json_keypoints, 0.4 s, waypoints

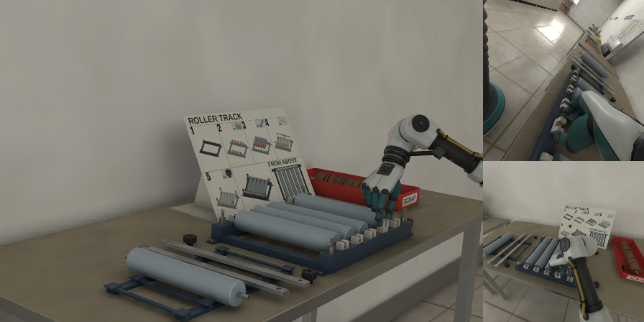R 418 -231 69, 0 0 -100, 41 91 0, 13, tips 14 27 124, 15 65 125, 7 45 63, -10 43 56, -22 42 51. Base. Camera 348 1508 532, 24 -95 -19, -97 -25 5
{"arm": {"points": [418.2, -231.3, 189.2, 411.4, -246.3, 69.2, 425.0, -215.9, 69.2], "thumb": [14.2, 26.8, 123.9], "index": [14.8, 65.2, 125.3], "middle": [6.6, 45.0, 62.7], "ring": [-10.1, 43.1, 55.8], "little": [-22.0, 41.9, 51.1]}, "base": [0.0, 0.0, 0.000]}

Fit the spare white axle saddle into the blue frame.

{"arm": {"points": [417.8, -231.5, 185.0, 413.8, -240.4, 65.0, 421.9, -222.2, 65.1], "thumb": [17.3, 57.4, 112.1], "index": [20.9, 35.9, 113.2], "middle": [6.6, 44.7, 63.2], "ring": [-10.2, 43.4, 55.5], "little": [-21.6, 41.9, 51.2]}}
